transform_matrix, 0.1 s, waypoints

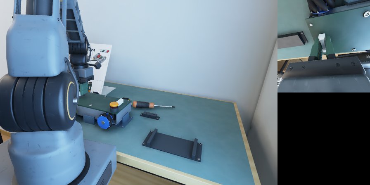R 426 155 97, 0 1 -100, -13 -99 -1, 13. Base. Camera -190 -256 362, 91 23 -35, 26 -97 3
matrix: 0.992 -0.129 -0.003 0.426 -0.129 -0.992 0.006 0.155 -0.004 -0.005 -1.000 0.097; gripper: 0.013
base: 0.000 0.000 0.000

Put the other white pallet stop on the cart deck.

matrix: 0.992 -0.127 -0.006 0.426 -0.127 -0.992 0.006 0.155 -0.006 -0.005 -1.000 0.094; gripper: 0.000
base: 0.000 0.000 0.001
